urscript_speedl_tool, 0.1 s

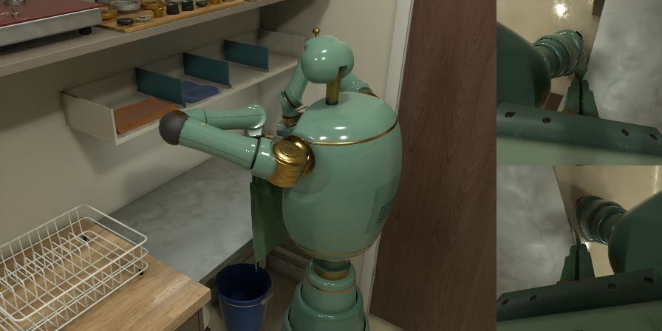R 162 818 1589, 12 99 -2, 78 -10 -61, 3. L 20 816 1405, 5 99 -11, -79 10 61, 3. Base. Camera 1919, 0 48 88, 100 1 0

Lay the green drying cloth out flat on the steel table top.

speedl(in_tool([-0.008, -0.016, 0.109, 0.00, 0.00, 0.00]), a=5) # right
rq_move(243) # right
speedl(in_tool([-0.006, 0.013, 0.096, -0.07, -0.05, 0.00]), a=5) # left
rq_move(244) # left
set_base([0.000, 0.000, 0.00])
